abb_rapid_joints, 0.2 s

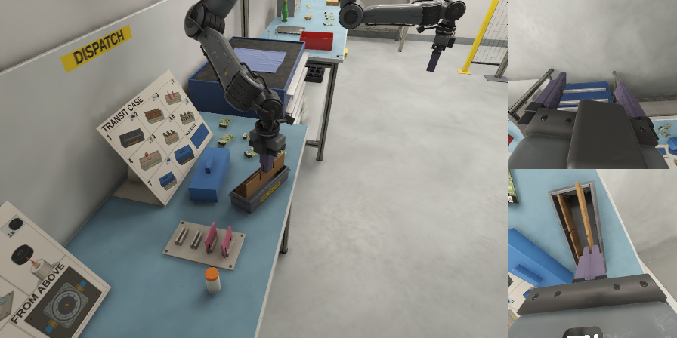R joints -40 16 35 102 -67 -54 138, 124 -461 110, -1 1 -100, 99 -13 -1, 3. L joints 7 3 12 93 9 -101 -22, 461 363 217, 0 0 -100, 0 -100 0, 94. Torso joints 739. Base. Camera 465 -1112 708, -39 66 -64, 86 51 -1
T_ROB_R: MoveAbsJ [-39.8,15.7,35.0,102.0,-66.7,-53.8,138.1], vmax, fine, tool0;
T_ROB_R: g_MoveTo 2.8;
T_ROB_L: MoveAbsJ [7.1,3.3,12.5,93.0,8.9,-100.8,-21.6], vmax, fine, tool0;
T_ROB_L: g_MoveTo 94.0;
Set_torso [738.8];
Set_base [0.0,0.0,0.0];

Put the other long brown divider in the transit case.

T_ROB_R: MoveAbsJ [-39.6,15.8,34.7,101.4,-65.8,-53.7,137.4], vmax, fine, tool0;
T_ROB_R: g_MoveTo 0.0;
